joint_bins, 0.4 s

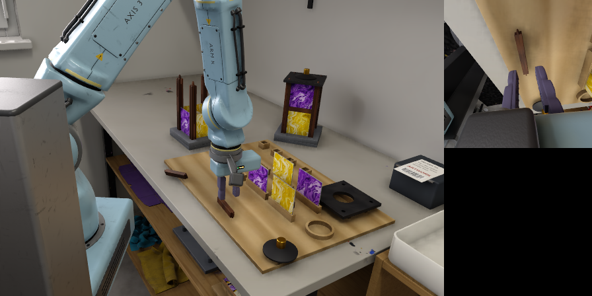R joints 64 33 5 138 -18 11 -74, 235 -296 60, 0 0 -100, 45 -89 0, 24. Torso joints 593. Base. Camera -494 -298 504, 91 1 -42, 3 -100 3

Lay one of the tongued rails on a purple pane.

125 136 124 127 129 120 131 85 128 128 128 128
